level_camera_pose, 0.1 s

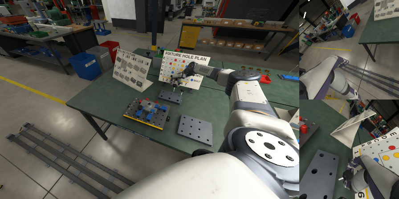R 218 543 683, 0 100 -1, -74 0 68, 27, tips 15 25 124, 24 67 125, 6 67 125, -10 40 59, -21 40 53. L -579 280 24, 0 100 0, 47 0 -88, 96, tips 15 12 123, 21 -106 124, 4 -106 125, -13 -107 122, -28 -104 102. Base. Head -28 47. Camera 1496, 0 73 69, 100 0 0
R555636421500600499426500568027t500500500i500500500m500500500r500500500l500500500 L355570256500600500547500412096t500500500i500500500m500500500r500500500l500500500 B500500500 E500500

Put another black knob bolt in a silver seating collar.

R551624416500600499423500564012t502524493i498488497m499488496r500501498l500501499
